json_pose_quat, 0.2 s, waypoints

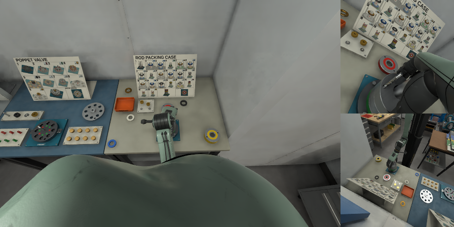R 423 290 115, 1 -2 -100, 93 36 0, 114, tips 19 -11 148, 27 121 150, 5 123 150, -16 124 145. Base. Head 34 58. Camera 87 39 878, 44 30 -85, 56 -83 0
{"arm": {"position": [0.423, 0.290, 0.115], "rotation": [0.009, 0.565, 0.825, -0.004], "gripper": 0.114, "thumb": [0.019, -0.011, 0.148], "index": [0.027, 0.121, 0.150], "middle": [0.005, 0.123, 0.150], "ring": [-0.016, 0.124, 0.145]}, "base": [0.000, 0.000, 0.000], "head": [0.598, 1.010]}

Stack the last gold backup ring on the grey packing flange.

{"arm": {"gripper": 0.113, "thumb": [0.020, -0.010, 0.148], "index": [0.027, 0.123, 0.150]}, "head": [0.596, 1.010]}
